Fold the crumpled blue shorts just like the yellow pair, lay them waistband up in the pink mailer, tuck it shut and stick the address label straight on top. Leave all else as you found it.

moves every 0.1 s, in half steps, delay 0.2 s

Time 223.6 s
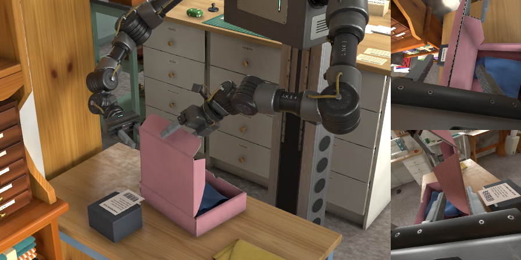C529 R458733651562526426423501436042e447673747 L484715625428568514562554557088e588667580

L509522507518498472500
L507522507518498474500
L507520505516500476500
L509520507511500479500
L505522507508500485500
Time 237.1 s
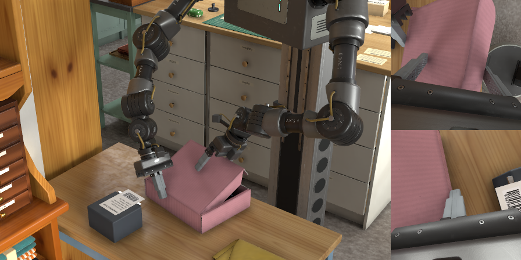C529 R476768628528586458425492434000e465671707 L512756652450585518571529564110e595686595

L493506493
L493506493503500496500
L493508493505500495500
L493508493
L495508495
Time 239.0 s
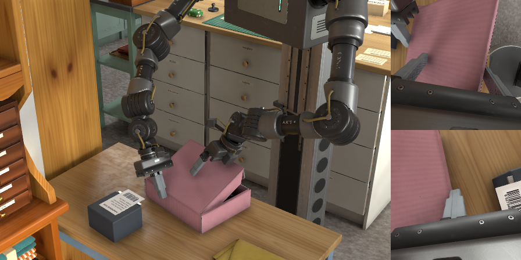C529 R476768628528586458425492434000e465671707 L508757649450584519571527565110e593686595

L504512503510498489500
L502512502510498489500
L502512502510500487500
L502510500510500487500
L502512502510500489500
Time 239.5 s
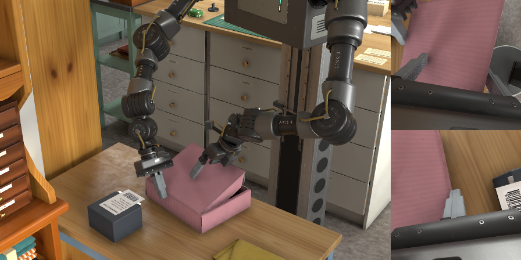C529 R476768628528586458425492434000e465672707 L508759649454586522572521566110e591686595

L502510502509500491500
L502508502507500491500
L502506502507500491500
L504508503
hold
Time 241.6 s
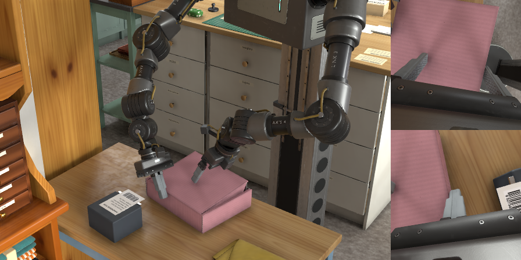C529 R476768628528586458425493434000e465672707 L510761650464588531573506568110e587685595

L507510507510502489500
L503506505507500491500
L500500500500500500500
hold
hold
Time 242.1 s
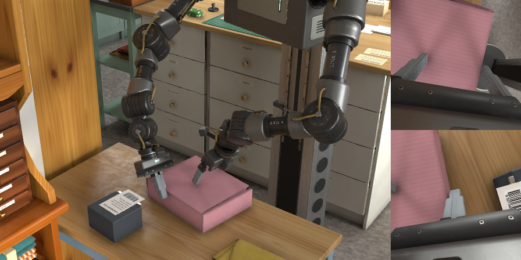C529 R476768628528586458425493434000e465672707 L511762651468588534573500568110e585685595

hold
hold
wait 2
L500500500
hold
L500500500500500498500
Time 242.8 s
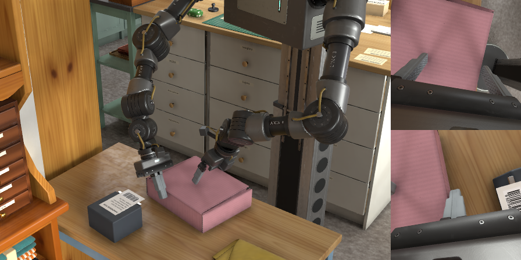C529 R476768628528586458425493434000e465672707 L511762651467588534573502568110e585685595

L500500502503500496500
hold
L500502500502500498500
L500502500502500498500
L500500500503500496500
hold
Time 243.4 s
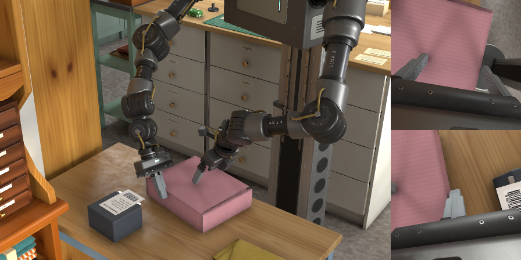C529 R476768628528586458425493434000e465672707 L511762651469588535573499568110e584685595

L502502502503500496500
hold
L502504502503500496500
L502504502503500496500
L502504502503500496500
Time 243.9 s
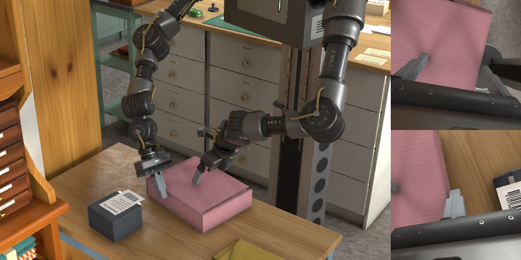C529 R476768628528586458425493434000e465672707 L511762651470588537573496568110e583684595

L502504502505500497500
hold
L502504500503500496500
L502504500503502496500
L502504500503502494500
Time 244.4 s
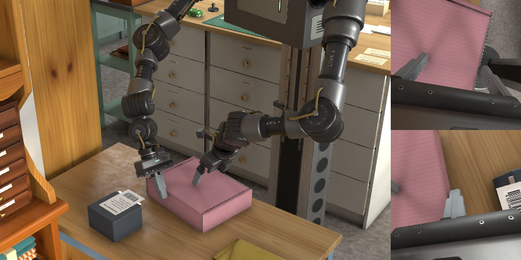C529 R476768628528586458425493434000e465672707 L511762651472588539573493568110e583684595

L502504502503500494500
L502506502
L502508502503500496500
hold
L500500500500500500500
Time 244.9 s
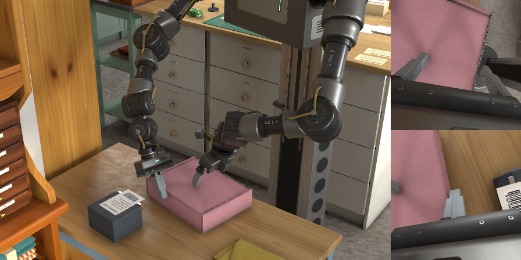C529 R476768628528586458425493434000e465672707 L511762651474588540573491568110e581684595

hold
hold
hold
hold
hold
R495484503 L505494493
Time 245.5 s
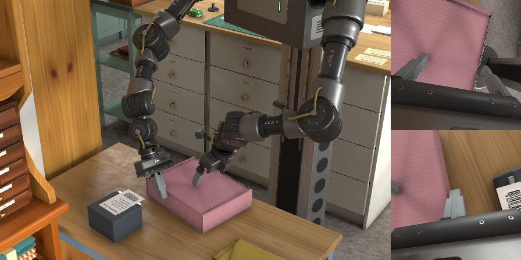C529 R476768628528586458425493434000e465672707 L511762651474588540573491568110e582684595

R489466504 L510488485
R481446507 L514478476
R480434511 L518472472
R480432513498504500500 L519474468
R484440514494510497500 L519480468
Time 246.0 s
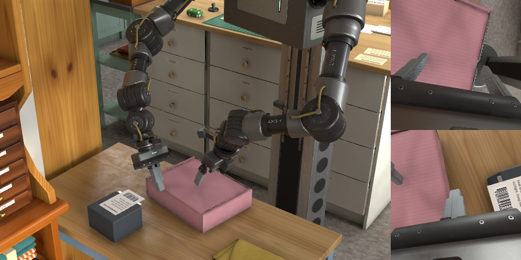C529 R474762629528586458425493434000e459668711 L512760648474588540573491568110e584682593

R488458514488520496500 L517488468500500502500
R490474513484528496500 L514498472499500504500
R492482513483532495500 L514502474501502504500
R492482511483532495500 L512502472501502504500
R490482511483532495500e494524564 L513502470
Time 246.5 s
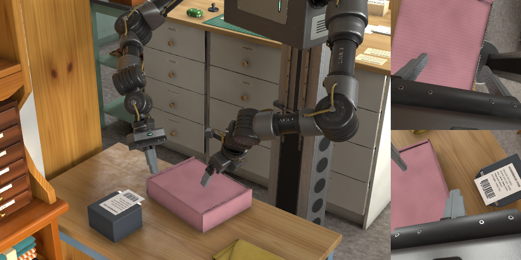C529 R470748633522582447415489448000e449666725 L518756639472588540573492568110e590678588

R491482509482532497500e499524559 L512504472500500502500
R492482511482532497500e505528557 L513502470499500504500
R492482513481532495500e512530556 L515502470499500504500
R490480515481534495500 L516502472501502504500
R488480514482532497500 L514504472
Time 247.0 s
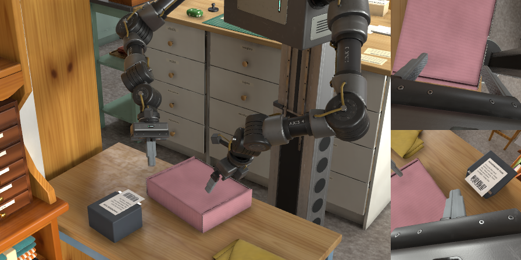C529 R467744635508573432404486474000e448673742 L521756632470587540574494567110e596676585

R488482512482532497500 L514504472501500504500
R488482512482532497500 L512504474499500504500
R490480515482532497500 L514504474499500504500
R490478515480532497500 L512502472
R487480516481534495500 L513502470500500502500
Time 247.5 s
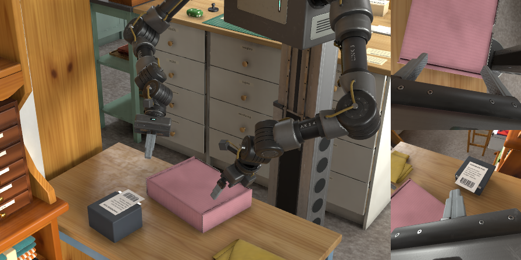C529 R464738639486560421401489509000e453681754 L525757624468585541575497567110e603674583

R487480516483534495500e532530517 L510502471501502504500
R488482514482532497500e535530509 L512504472
R490484515482532497500e540532506 L512504472499500504500
R489486519479528491500e535528511 L509504479
R488488523478522485500 L506506489
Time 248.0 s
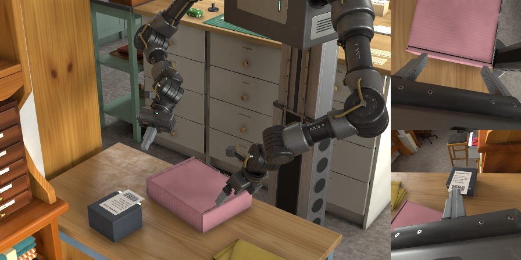C529 R461733643467549419407496536000e461689760 L528758617466584541575498566110e607672581

R486490524476518482500 L501508496
R488492525475514480500 L498508500
R488494525473512476500 L498510502
R488494523473512476500 L500510502
R488494523475512478500 L502510500
